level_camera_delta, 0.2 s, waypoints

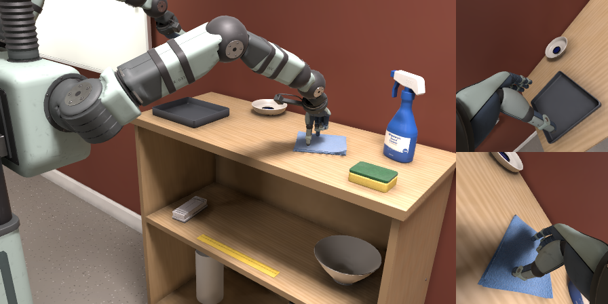R 242 457 1181, 0 100 2, 49 -2 87, 44, tips 12 1 104, 12 78 105, 6 37 63, -8 34 55. L -128 297 1377, 0 100 0, -66 0 -76, 81, tips 13 10 103, 18 -89 104, 3 -89 105, -11 -90 102. Camera 1361, 0 39 92, 100 -1 0

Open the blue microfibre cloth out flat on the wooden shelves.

R500504501500500500499t500501500i500500500m500500500r500500500 L500500500500500500500
